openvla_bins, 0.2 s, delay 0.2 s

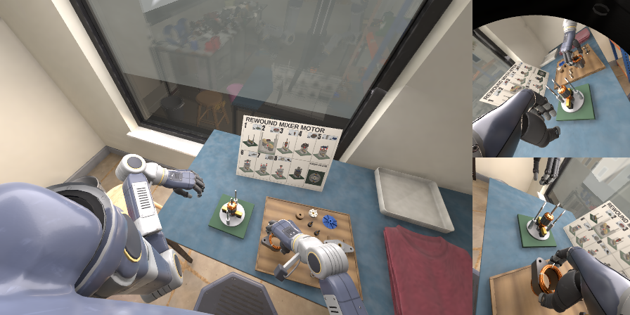R 144 295 634, 0 63 78, -45 -69 56, 53, tips 15 13 125, 24 81 125, 7 80 125, -10 42 57, -21 40 52. L -159 140 675, 20 59 78, -97 23 7, 19, tips 15 -30 125, 21 -64 125, 4 -65 126, -12 -65 122, -28 -67 109. Base. Camera 765, 0 -63 -77

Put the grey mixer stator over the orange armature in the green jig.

114 110 122 128 110 106 101 128 128 128 128 128 128 128 128 128 128 128 128 128 128 128 128 128 128 128 128 128 51 128 128 128 128 128 128 128 128 128 128 128 128 128 128 128 128 128 128
